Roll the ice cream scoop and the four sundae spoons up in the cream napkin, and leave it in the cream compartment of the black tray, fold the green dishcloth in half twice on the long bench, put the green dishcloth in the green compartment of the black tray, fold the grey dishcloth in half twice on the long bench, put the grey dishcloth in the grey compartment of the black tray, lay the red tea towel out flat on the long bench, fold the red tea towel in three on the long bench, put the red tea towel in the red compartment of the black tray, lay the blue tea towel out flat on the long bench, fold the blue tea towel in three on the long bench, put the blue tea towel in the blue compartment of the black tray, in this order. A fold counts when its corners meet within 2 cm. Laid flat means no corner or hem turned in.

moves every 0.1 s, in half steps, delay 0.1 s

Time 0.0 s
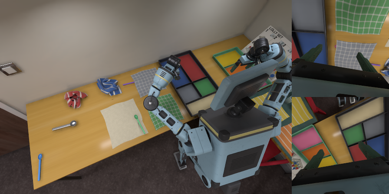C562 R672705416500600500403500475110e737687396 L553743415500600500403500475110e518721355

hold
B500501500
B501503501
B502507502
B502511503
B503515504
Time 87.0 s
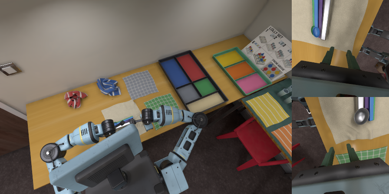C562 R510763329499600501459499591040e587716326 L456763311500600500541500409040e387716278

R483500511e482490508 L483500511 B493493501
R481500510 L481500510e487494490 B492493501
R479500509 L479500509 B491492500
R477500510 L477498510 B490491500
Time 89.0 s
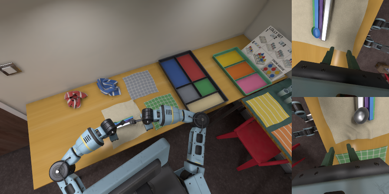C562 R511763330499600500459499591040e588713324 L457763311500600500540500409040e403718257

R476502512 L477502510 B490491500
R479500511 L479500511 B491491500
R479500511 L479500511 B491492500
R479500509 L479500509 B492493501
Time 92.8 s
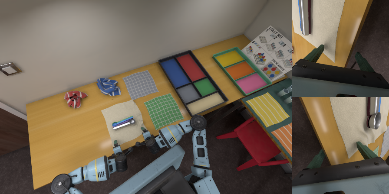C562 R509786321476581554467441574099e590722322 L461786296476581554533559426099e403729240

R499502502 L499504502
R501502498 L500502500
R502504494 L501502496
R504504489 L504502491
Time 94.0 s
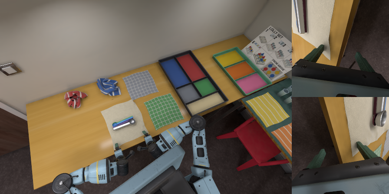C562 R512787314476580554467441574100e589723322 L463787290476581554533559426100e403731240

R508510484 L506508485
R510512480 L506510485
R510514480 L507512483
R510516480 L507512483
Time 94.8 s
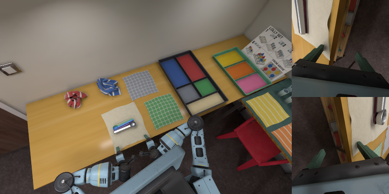C562 R514788307475579556468438572102e587725322 L466788284475579556532561428101e404733242

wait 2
R504518495
hold
R502508501 L497506503
R498492512 L492490514
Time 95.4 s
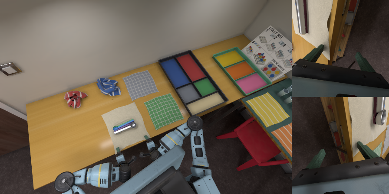C562 R515788306474578557468438571102e586726322 L466788284475579556532562428102e404733242

R495484518 L490484520
L495488513
R499496502 L499496504
hold
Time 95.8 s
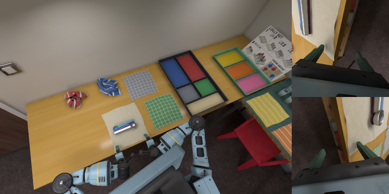C562 R514786308476581554467441573099e588723322 L465786287476581554533559426099e403731241

hold
R498498506500500500503 L499498502500500500503
R496498509500500500493 L498498506500500500493
R494496515 L495496513
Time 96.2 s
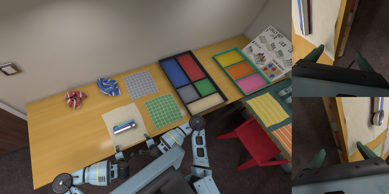C562 R514785308476581554467441574103e589723322 L465785287476581554533559426099e403730241

R491494518500500500485 L492496516500500500492
R488494519 L489494517500500500494
R490496520500500500494 L490494520500500500492
R490496520 L491494518
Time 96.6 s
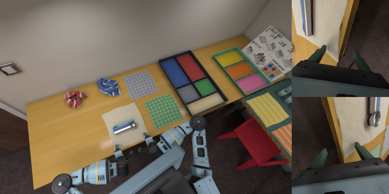C562 R512784312476581554467441574087e589723322 L463784290476581554533559426086e403730240

R490498520e501492498 L492496514
R492504514 L496504511
R495512509 L498514510
R497518503 L499516504
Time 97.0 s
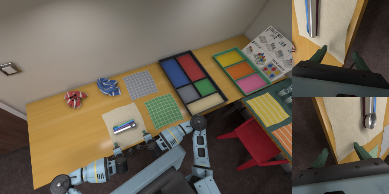C562 R510784316476581554467441574081e590721322 L462784293476581554533559426081e402728239

R498512499500500500503 L499508502500500500503
L500506500
R500504500498500499495 L500502500500500500496
L500500500
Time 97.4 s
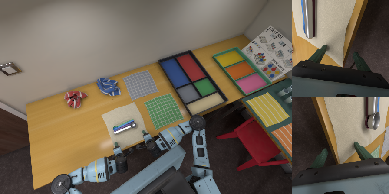C562 R510786316476581554467441574085e589723322 L462786294476581553533559426084e403730239

hold
R501506498498500499500
hold
hold
R504504495 L501502496
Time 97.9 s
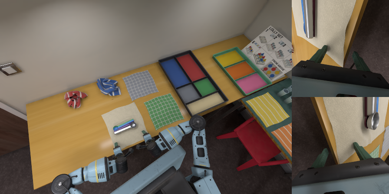C562 R510786316476580554467440573081e589723322 L462786294476581554533559426081e403730239

R505504491 L503504493
R506504490 L504504489
R506504485 L506504485
R508504484 L507504483
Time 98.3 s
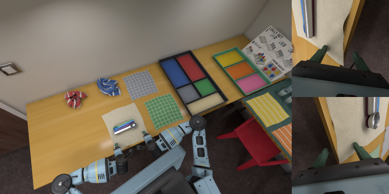C562 R511786315476580554467441574081e589723322 L462786292476581554533559426081e403730239

R508504484 L506504485
R508504484 L506504485
R509504482 L506504485
R509502482 L506504485
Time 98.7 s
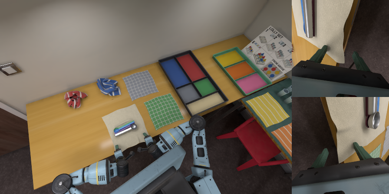C562 R512786312476581554467441574081e589724322 L463786289476580554532559426081e403731240

R507502481 L508504484
R507504481 L509504482
R508504484 L508504484
R507506488 L508504486
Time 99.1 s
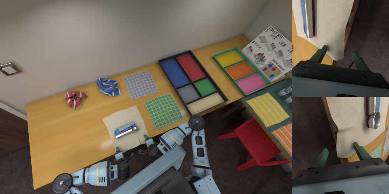C562 R514786308476581554467441574080e588724322 L465786286475580554533560427081e403731240

R505506491 L504504489
L502504494
hold
L501504498
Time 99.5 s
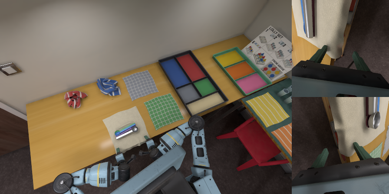C562 R514786307476580554467441573081e588724322 L466786284476580554532560426081e404732241

hold
hold
hold
hold
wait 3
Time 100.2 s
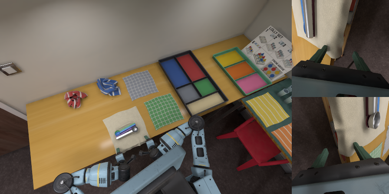C562 R514786307476580554467440573081e588724322 L466786284475580554532560426081e404732241

hold
R502506501 L499504502
R500506504 L498506506
R497506507 L496506509
R496506511 L495504513
R494506515 L493504517
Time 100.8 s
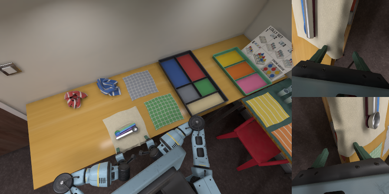C562 R514786307476580554467440573080e588724322 L465786285475580554532560427081e404732241

R494506515 L493504517
R496506511 L495504513
R497506507 L495504509
L495506507
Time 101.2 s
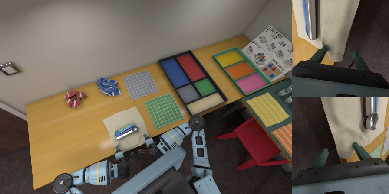C562 R513786310476580554467441573080e588724322 L464786288475580554533559426081e403732240

L499506504
R501506503
hold
hold
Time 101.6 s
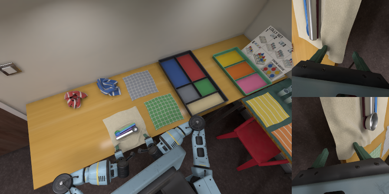C562 R513786310476580554467441573080e588724322 L464786289475580554533560427081e403732240

hold
R499504504498500499493 L499502504498500499492
R497500507498500499486e501494498 L498500506
R499500508e503490499 L498500506496500499491
R500502506496500499492 L497500507
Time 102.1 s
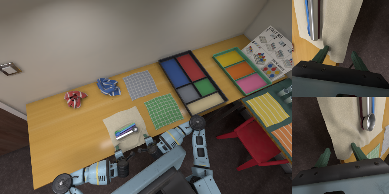C562 R512785311475580555467440573067e589724322 L464785289475580555532560427068e403731240

R500500506 L498500506496500499492
R497500507496500499492 L497498507
R497498507 L498500506498500499493
R498500506 L498498506e498490499
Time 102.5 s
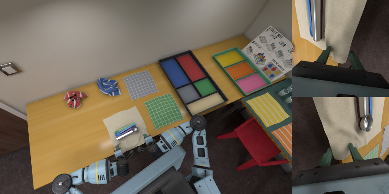C562 R512784312475580554467441573052e589722322 L463784291475580554533559426053e403730240

R499496504 L499496502
R502492501 L500492500
R503488497 L501488496
R501488496 L502488494
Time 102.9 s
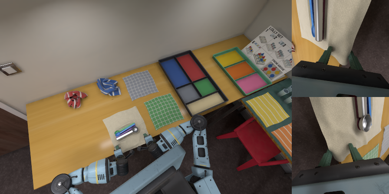C562 R512783313476581553467441574052e590721322 L463783291475581553533559426052e403729240

R501488498 L501490496
R501488498 L501490498
R501488498 L500488500
R498488499 L499488502
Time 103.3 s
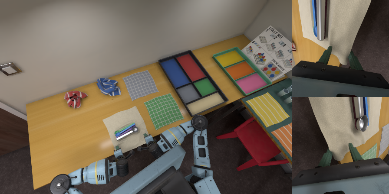C562 R512780312476581553467441574052e590720322 L463780290476581553533559426052e403727240

R498488499 L499488502
R500490500 L499488502
R500494500
hold
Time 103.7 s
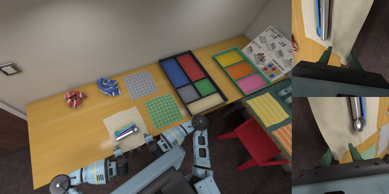C562 R512777312476581553467441574052e590719321 L463778290475581554533559426052e403726240

hold
R500496500500502500503 L500496500501500498497
R501490498500502500495 L500492500501500498494
R501488498 L501488498
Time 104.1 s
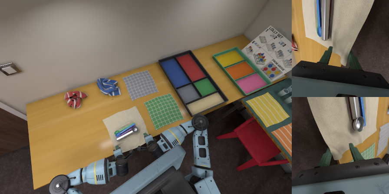C562 R512777312476581553468441574055e590718321 L463777290476581554533559426046e403726239

R500490500500500500489 L501488498
R502490501 L500490500
R500490500 L500490500
hold
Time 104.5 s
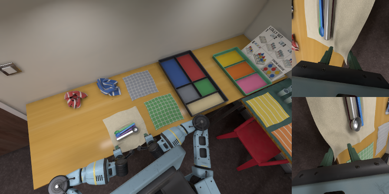C562 R512774312476581554468441574044e590717321 L463775290476581554533559426046e402724239

L500498500500500500503
hold
L500500500500500500495
hold
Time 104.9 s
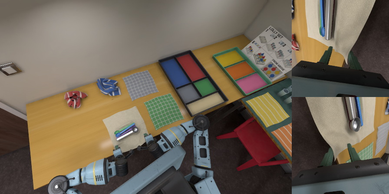C562 R512774312476581554468441574044e590716321 L463774290476581554533559426049e402724239

hold
hold
hold
R503502499500498500493 L500502496500500500493
R504506495 L500504494
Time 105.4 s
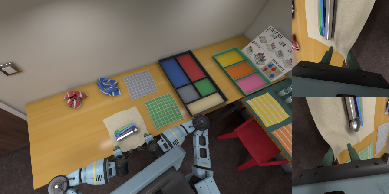C562 R512774312476581553468441574043e590717321 L463774290476581554533559426038e402724239

R505508493500500500493 L503506493500500500493
R503508493 L503506493
R503508493501500498493 L503506493500500500493
R505508493 L503506493
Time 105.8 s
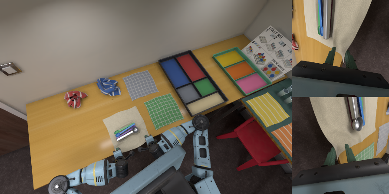C562 R513775311476581553467441574023e590717321 L464775288476581554533559426024e402725239

R505506493500500500493 L503508493500500500493
R505504493 L503508493
R504504495500500500494 L503508493500500500493
R502504494 L503506493
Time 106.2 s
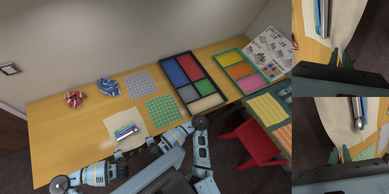C562 R514777309476581554467441574010e590718321 L464777287476581554533559426010e403726239

R501502496500500500497 L501504496499500502497
hold
R500500500500500500497 L502500501500500500497
hold
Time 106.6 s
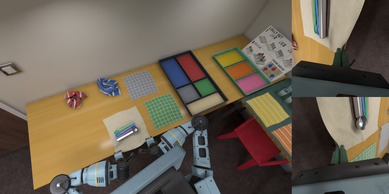C562 R514777308476581554467441574002e590719322 L465778286475581554533559426002e403726240

L500500500
hold
hold
R501492496498500499500e501486498 L500492494496500499500e501500498
R504480491494500498500 L502482490494500498500e496480494
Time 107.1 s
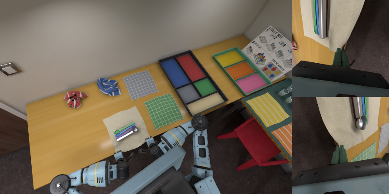C562 R514777308476581554467441574002e590719322 L465778286476581554533559426002e403726240

R504468489491500496500 L502468490491500496500
R503460493489500496500 L502460494488500493500
R499460504486500492500 L497460501484498492500
R494462515482500491500 L494460510483500493500
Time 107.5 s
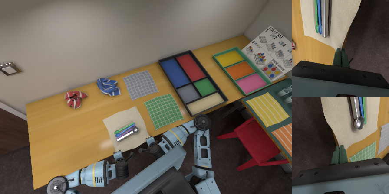C562 R515771307478585549466447577002e591713321 L465772284478585548535553423002e402721238

R490462520480500490500 L492462521481500493500
R488464521481500493500 L490466526481500493500
R486466525481500493500 L489470528480500490500
R487470529479500492500 L489474528480500490500
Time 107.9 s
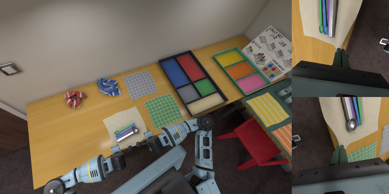C562 R513763310484592537463460584002e593709320 L463763288483592536538540416002e402717237

R485474533479500492500 L487476529480500490500
R484478535480500490500 L486480531480500490500
R486482535478500489500 L485482533480500490500
R486486535478500489500 L486486531478500491500
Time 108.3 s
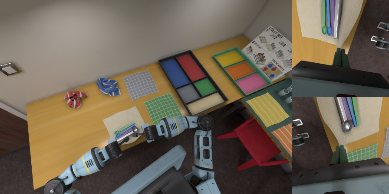C562 R509757317490597522460476589002e590708320 L461758294491597522540524411002e403716238

R486490537479500492500 L487488534478500491500
R486492537479500492500 L485492533479500492500
R488492532484500492500 L487496529486500492500
R489494524490500494500 L489498522490500494500
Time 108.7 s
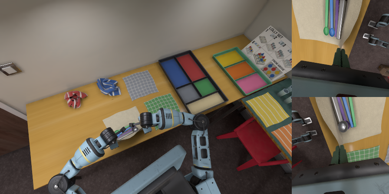C562 R506754325497600505459494591002e584709320 L458755301497600505541506409002e407716243

R493496512 L494498510
hold
R502500501500500500500
hold
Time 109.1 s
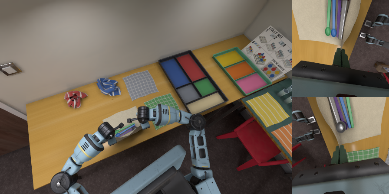C562 R505753328500600501459499591002e581709320 L456755304500600500541500409002e409716245

hold
hold
R497500507496500499500 L496500505496500499500
R494500515494500498500 L493500512494500500500
